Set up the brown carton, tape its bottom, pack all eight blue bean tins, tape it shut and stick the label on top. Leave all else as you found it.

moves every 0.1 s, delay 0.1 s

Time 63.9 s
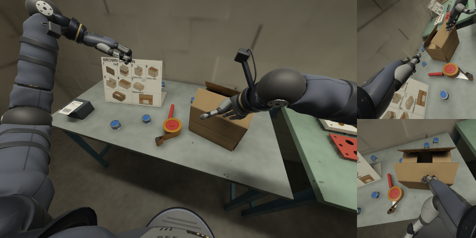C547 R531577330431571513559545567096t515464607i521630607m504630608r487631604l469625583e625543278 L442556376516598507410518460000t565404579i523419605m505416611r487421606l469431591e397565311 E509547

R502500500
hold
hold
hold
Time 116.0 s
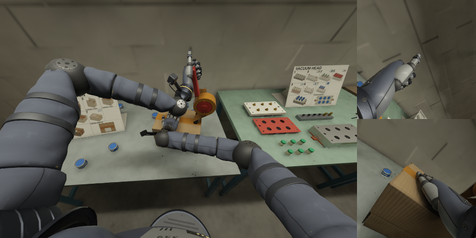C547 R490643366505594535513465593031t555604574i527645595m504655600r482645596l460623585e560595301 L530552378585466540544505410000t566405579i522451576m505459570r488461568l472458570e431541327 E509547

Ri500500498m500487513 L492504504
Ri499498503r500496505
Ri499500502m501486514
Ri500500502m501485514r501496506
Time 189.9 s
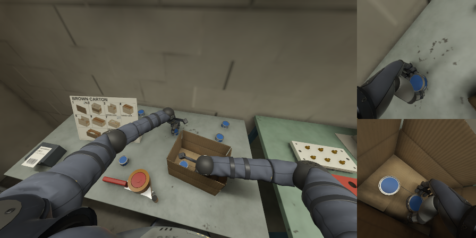C547 R530668313489597477540526588064t515508624i522586625m504586625r487586621l473585609e602598283 L496673383489597476461474412048t515483624i521421625m504421625r487427622l473425609e441599315 E509547

R500454500e506481509 Lt503466490i499523495m501515496
R500449500e505478511 Lt503469492i499521496m500514497
R500448500e504478511 Lt502472493i499520496m500513497
R500448500e502479511 Lt502474494i499519497m500512498
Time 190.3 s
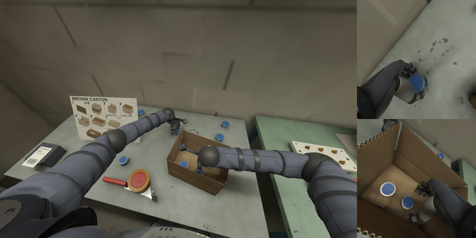C547 R530648313489597477540525588064t515508624i522586625m504586625r487587621l473586609e605591286 L496673383489597476461474412048t515484624i522421625m504421625r487429622l473427609e441599315 E509547

R500449501e501478511 Lt502475495i499518497
R501450502e501470513 Lt502476495
R502452504t500496500i499504500m500504500r500504500l500507499e503457515 Li499517497m501511497
R507461510t500494500i499507500m500507500r500506500l500509498e507461509
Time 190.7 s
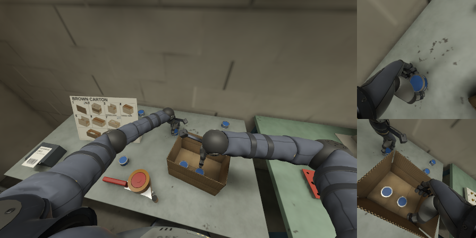C547 R530627313489597477540525588064t515508624i521586625m504586625r487587621l473586609e606580291 L496673383489597476461474412048t515485624i522421626m503421626r487429622l473427609e441599315 E509547

R514471519e512474499 L500499499t502474494
R521483529i500503500r500503500e514484493 L500491500t502471493i499518496m501511497
R527492537 L501481500t503470493i499519496m501512497
R529501540 L501469499t503469492i499520496
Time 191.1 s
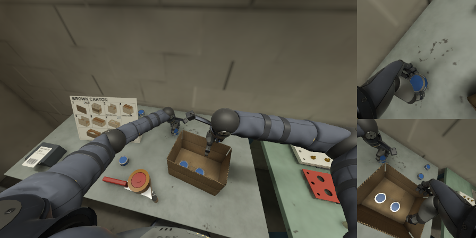C547 R537616323489597476540526588076t515502624i521592625m504592625r487592621l473592608e610568292 L496671383489597476461474412048t515485624i521421625m504421626r487429622l473427609e440599315 E509547

R529506541 L502460496e484485506
R529511540 L504454492
R528515539 L506453487
R527520537 L508453483
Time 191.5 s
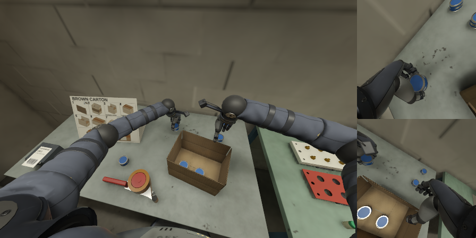C547 R550619340489596476540526588076t515502624i521592625m504593625r487593621l473592608e615567288 L498654381489597477461475412048t515484624i522422625m504421626r487429622l473427609e434594317 E509547

R526525535 L509453482t502471493i499519496m500512497
R523530532 L510453481
R521534530e494510503 L510453480
R519539527e492512504 L510454480t502472494i499518497e497481508
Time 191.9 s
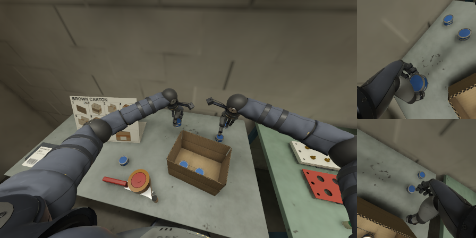C547 R562632357489596476540527588076t515502624i521592625m504593625r487593621l473592608e613571288 L502631372490597477461475411048t515484624i522422625m504421626r487429622l473427609e429587319 E509547

R518541526e489515505 L511457478t502473494e500483507
R517543524 L514464472m501511497e503489505
R516541523 L518472465499501500500e506494504
R513534519 L520480460
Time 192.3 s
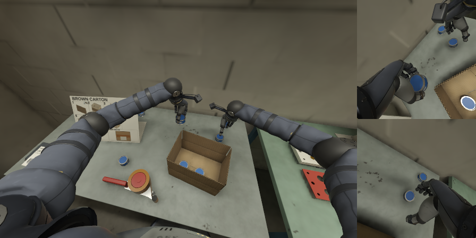C547 R569647366489596476540527588076t515502624i521592625m504593625r487593621l473592608e610576290 L507617362490597477461475412048t515484624i522421626m504421626r487429622l473427609e429582321 E509547

R509525514 L521487457
R504514507 L522494454
L522499453
L522506455
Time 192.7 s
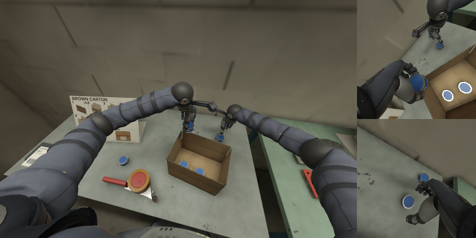C547 R572656372489596476540526588076t515502624i521592625m504593625r487593621l473592608e604581292 L516612343489597477460475412048t515484624i522421626m504421626r487429622l473427609e433583322 E509547

L520512459
L516515467
L511512477
L506507488
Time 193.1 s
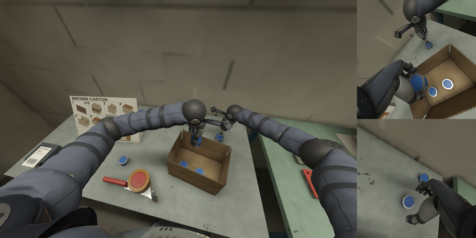C547 R572656372489597477540526588076t515502624i521592625m504593625r487593621l473592608e604581292 L523617327489597477460474412048t515484624i522421626m504421626r487429622l473427609e441588321 E509547

hold
L500500500t503474494i498517497
hold
R500500500 L499502500
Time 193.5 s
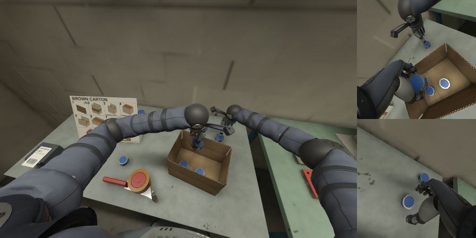C547 R572656372489597477540526588076t515502624i521592625m504593625r487593621l473592608e604581292 L524618326489597476460474412048t516484624i521421625m504422626r487429622l473427609e443589321 E509547

R500503500 L500510500t502473494i499518497
R501507500 L500521499e495506496
R501510500 L499534499t501472493m500512497
R501511500 L499542500500499500500
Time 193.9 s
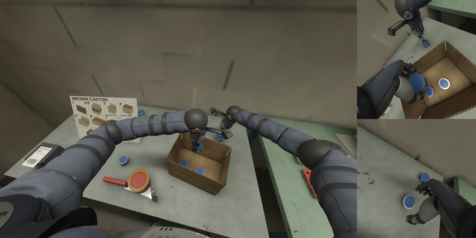C547 R572658372489597477540526588076t515502624i521592625m504593625r487593621l473592608e604582292 L524625325489597476460474412048t516484624i521421626m504422625r487429622l473427609e441591320 E509547

R501512499 L500545500
R501513500 L500545500
R501514500 L500545499
R500513500 L500544500e497514490
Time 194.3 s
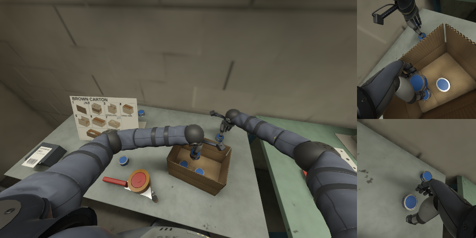C547 R573664372489597476540526588076t515502624i521592625m504593625r487593621l473592608e602584292 L524645325489596476461474412048t516484624i521421626m503422625r487429622l473427609e439599315 E509547

R500512500 L500542500e498512491
R500511500 L499539500
R500511500 L500533499
R500511499 L500527500t500473494m501512497
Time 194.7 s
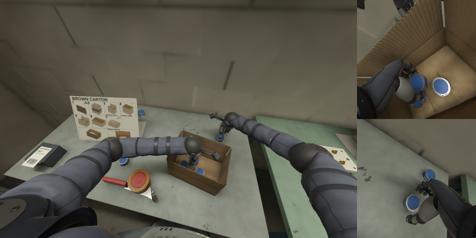C547 R573669372489597476540526588076t515502624i521592625m504593625r487593621l473592608e600587292 L524662325489596476461473412048t516484624i521421626m503422625r487429622l473427609e439605310 E509547

R500511499 L500522500
R500510500t500504500i500496500m500496500r500495500l499495501 L500517500t500479496i500514498m501509498
R500507500t500512500i500488500m500488500r500488500l499487501 L500510499t501493499i500505499m500503499
R500503500m500488500r500488500 Lt501501500i500499500m500499500r500499500l500499500
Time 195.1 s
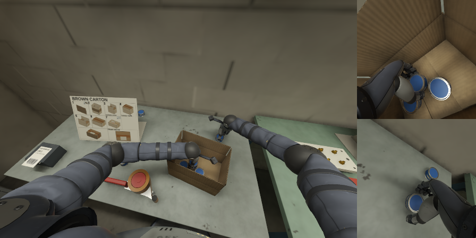C547 R573673372489597477540526588072t515504624i521590625m504590625r487590621l473588610e598589292 L524671325489596476461474412048t515485624i521421626m504421626r487429622l473427609e439608307 E509547

Rt500511500i500489500m500488500r500488500l500493499 L500500500t501502500i499497500m500498500r500497500l500497500
R500500500t500505500m500497500r500495500l500500499 Lt500502500i500496500m500497500r500496500l500496500
R500499500t501510499i500495499m500498499r500497500l500499500 L500499500t500503500i500496500m500496500r500495500l500495500
Rt502526495i500488498m500494498 Lt500507500i500494500m500493500r500487500l500490500
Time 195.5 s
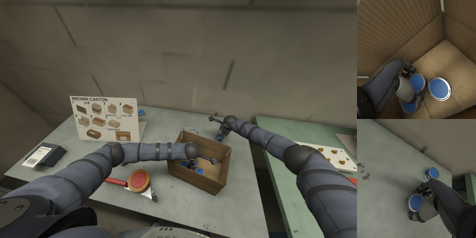C547 R573674372489597477540526588052t515513625i521579626m504580626r487577621l473579609e598590292 L524672325489597476461474412054t516488624i521418625m503419625r487426622l473424609e439609307 E509547

Rt503540488i500480496m500489497 Lt500505500i500497500m500496500
Ri499479496m500488497
R500499500t503540487i499475495m500484497r500495500l500496500 L500498500
R500494500i499474494m501483496 L500489500l500498500
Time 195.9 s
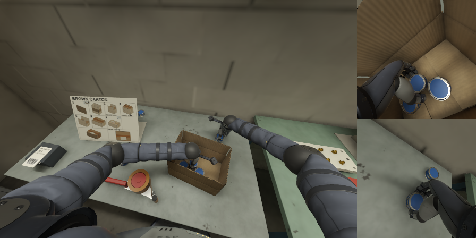C547 R573673372489597477540526588048t515518624i521580625m504581625r487577622l472578609e598590292 L524671325489597476461474412064t515493624i521414625m503414625r487414622l473414609e439609307 E509547

R500488500t504538487 L500477500t500499500
R499483500t503535489i499476495m501484496 L500463500l500498500e497486512
R499480498t503533491i499477496m500485497e510488500 L500453500e498482515
R499477497t503530492i499478496 L500448500e500481515
